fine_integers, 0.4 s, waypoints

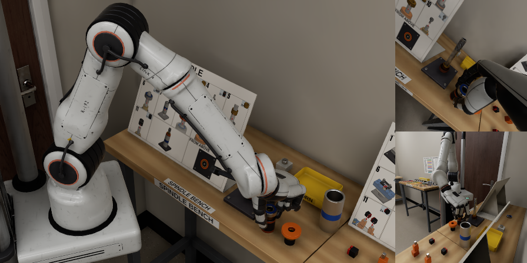R 520 -120 46, 3 3 -100, 80 59 4, 30, tips 21 39 177, 34 90 178, 9 91 178, -14 60 79, -31 59 72. Base. Camera 23 -1036 1078, 25 76 -60, 95 -31 1
52023,-12025,4637,14090,27948,558,2992,2149,3925,17651,3428,8991,17809,891,9104,17782,-1411,6024,7930,-3103,5906,7217,0,0,0

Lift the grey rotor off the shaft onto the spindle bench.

52008,-12005,4654,14082,27953,553,4852,2142,2916,17648,3334,10312,17802,896,10226,17779,-1411,5624,8330,-3103,5806,7417,-19,8,1
